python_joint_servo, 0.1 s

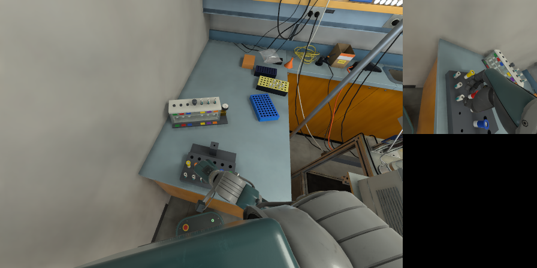R joints -22 34 -32 137 -1 -61 20, 290 -58 100, 7 1 -100, 88 47 7, 16, tips 15 31 124, 23 62 126, 6 62 125, -10 40 66, -21 39 60. Torso joints 910. Base. Head -13 58. Camera 118 -19 737, 52 -11 -85, -22 -98 0
arm.servo_j([-0.387, 0.594, -0.567, 2.393, -0.016, -1.061, 0.356])
arm.gripper.move(0.016)
arm.move_thumb(0.015, 0.031, 0.124)
arm.move_index(0.023, 0.062, 0.126)
arm.move_middle(0.006, 0.062, 0.125)
arm.move_ring(-0.010, 0.040, 0.066)
arm.move_little(-0.021, 0.039, 0.060)
torso.move(0.910)
base.move(0.000, 0.000, 0.000)
head.move(-0.221, 1.012)

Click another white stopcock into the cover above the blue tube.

arm.servo_j([-0.382, 0.594, -0.566, 2.388, -0.011, -1.059, 0.354])
arm.gripper.move(0.017)
arm.move_thumb(0.014, 0.031, 0.124)
arm.move_index(0.024, 0.063, 0.126)
arm.move_little(-0.021, 0.039, 0.059)
head.move(-0.222, 1.012)
